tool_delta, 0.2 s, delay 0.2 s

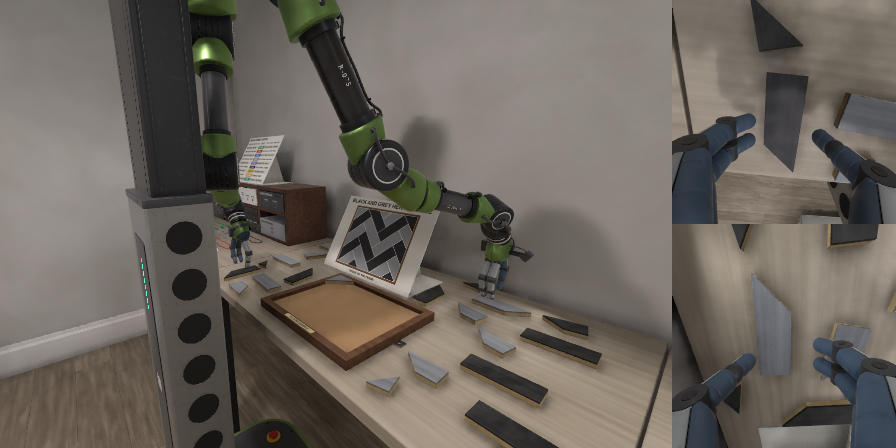R 439 370 827, -1 100 0, -75 0 -66, 60, tips 0 -39 145, 12 39 146, -12 39 146. L -350 384 1118, 0 100 1, 66 1 -75, 59, tips 0 39 145, 12 -38 146, -12 -38 146. Base. Camera 1235, 0 21 98, 100 1 0

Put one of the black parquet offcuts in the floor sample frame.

R506488499500501510499t500500500i500500500m500500500 L499501503500500500501t500500500i500500500m500500500 B500500500
